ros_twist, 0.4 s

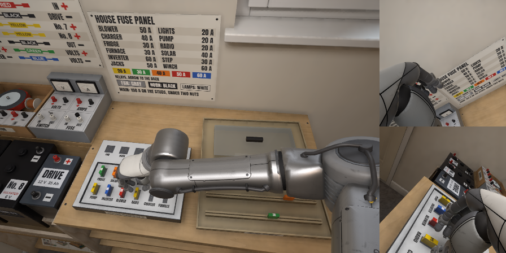R 549 -9 97, 3 3 -100, 14 99 3, 23, tips 15 31 135, 26 70 136, 7 71 135, -11 43 71. L 688 70 619, 0 0 -100, -100 0 0, 104, tips 9 10 133, 25 -112 135, 7 -113 135, -11 -113 131. Base. Camera 257 -187 711, 65 4 -76, 2 -100 -3

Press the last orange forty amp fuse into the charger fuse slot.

right_twist: {linear: {x: 0.000, y: -0.142, z: 0.011}, angular: {x: -0.05, y: 0.06, z: -0.58}}
right_gripper: {position: 0.028}
right_thumb: {thumb_x: -0.001, thumb_y: -0.001, thumb_z: 0.000}
right_index: {index_x: 0.000, index_y: 0.003, index_z: 0.000}
right_middle: {middle_x: -0.001, middle_y: 0.001, middle_z: 0.000}
right_ring: {ring_x: 0.000, ring_y: 0.000, ring_z: 0.000}
left_twist: {linear: {x: 0.000, y: -0.001, z: 0.000}, angular: {x: 0.00, y: 0.00, z: 0.00}}
left_gripper: {position: 0.104}
left_thumb: {thumb_x: 0.000, thumb_y: 0.000, thumb_z: 0.000}
left_index: {index_x: 0.000, index_y: 0.000, index_z: 0.000}
left_middle: {middle_x: 0.000, middle_y: 0.000, middle_z: 0.000}
left_ring: {ring_x: 0.000, ring_y: 0.000, ring_z: 0.000}
cmd_vel: {linear: {x: 0.000, y: 0.000}, angular: {z: 0.000}}
